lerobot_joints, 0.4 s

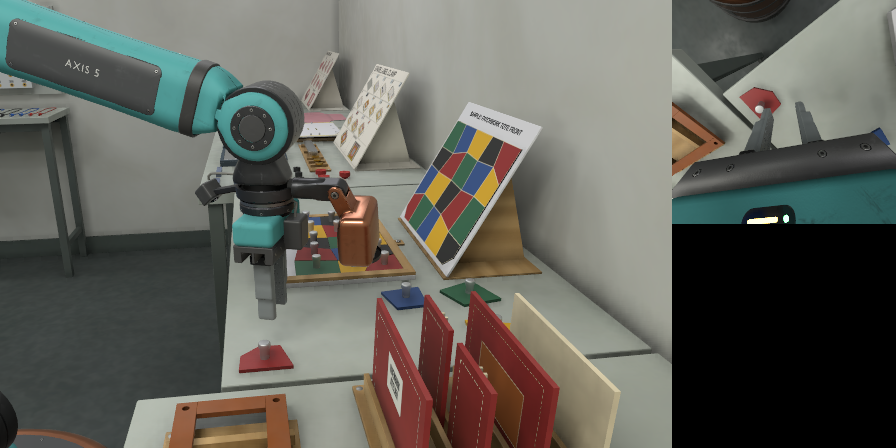R joints -3 -9 117 1 71 6, 552 25 61, 1 1 -100, 6 100 1, 32. Camera 744 -624 383, -16 94 -31, 99 17 -1
{"j1.pos": -2.6, "j2.pos": -8.8, "j3.pos": 117.1, "j4.pos": 0.8, "j5.pos": 71.3, "j6.pos": 5.9, "grip.pos": 29}

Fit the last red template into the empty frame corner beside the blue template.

{"j1.pos": 1.9, "j2.pos": -9.1, "j3.pos": 117.3, "j4.pos": 0.2, "j5.pos": 71.2, "j6.pos": -1.6, "grip.pos": 29}
